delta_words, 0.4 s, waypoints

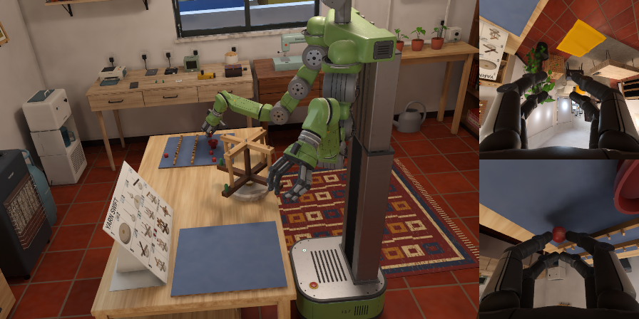R -248 979 2044, -44 84 31, -57 0 -82, 17, tips 18 -16 146, 18 17 146, -18 7 143, -18 -7 143. L 70 646 937, -52 70 -49, 69 0 -72, 37, tips 18 26 146, 18 -26 147, -18 -26 146, -18 26 146. Base. Camera 1032, -4 50 87, 100 7 0

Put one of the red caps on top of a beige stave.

R up 34 near 5 tipaway 0 close 15t500507497i500489496m500498499r500502499 L right 0 tipaway 0t500499500i500500500m500500500r500500500 B500500500
